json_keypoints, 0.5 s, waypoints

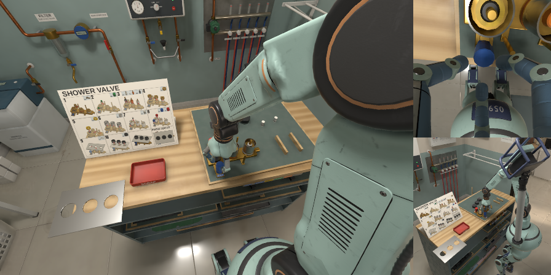R 342 42 109, -1 0 -100, -48 -88 0, 40, tips 0 -28 147, 24 14 146, -24 14 147. Base. Head -17 52. Camera 44 188 669, 59 -18 -78, -29 -96 0
{"arm": {"points": [343.1, 41.6, 229.0, 356.0, 68.1, 108.9, 327.6, 15.5, 109.2], "thumb": [0.0, -28.0, 146.5], "index": [24.5, 13.7, 146.4], "middle": [-24.1, 13.6, 147.0]}, "base": [0.0, 0.0, 0.000], "head": [-0.299, 0.901]}

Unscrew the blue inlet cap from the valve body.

{"arm": {"points": [347.7, 39.2, 194.5, 360.5, 65.6, 74.3, 332.2, 13.0, 74.6], "index": [24.4, 14.5, 146.4], "middle": [-24.3, 13.6, 146.9]}, "base": [-0.1, 0.1, 0.000]}
